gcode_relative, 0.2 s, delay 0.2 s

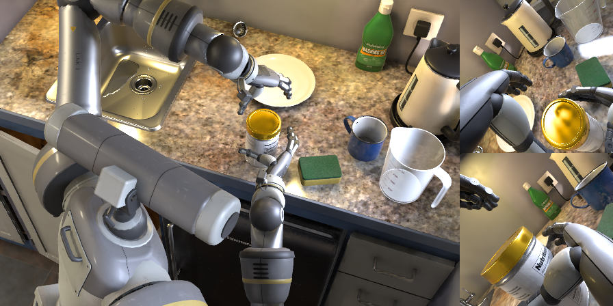R 606 196 83, -4 100 0, 100 4 0, 81, tips 13 -27 94, 18 103 95, 3 105 95, -11 104 93, -24 99 76. L 605 212 186, 0 0 -100, -100 0 0, 81, tips 13 19 98, 17 -98 98, 4 -99 100, -10 -99 96, -23 -96 80. Camera 137 -519 1137, 28 54 -80, 90 -44 2

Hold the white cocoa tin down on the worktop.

T1 G91 G1 X0.0 Y5.5 Z-3.3
T1 M100 (thumb) 0.0 1.4 0.3
T1 M100 (index) -0.1 -1.8 1.1
T1 M100 (middle) 0.0 -2.4 1.5
T1 M100 (ring) 0.0 -2.8 2.1
T1 M100 (little) 0.4 -1.1 1.1
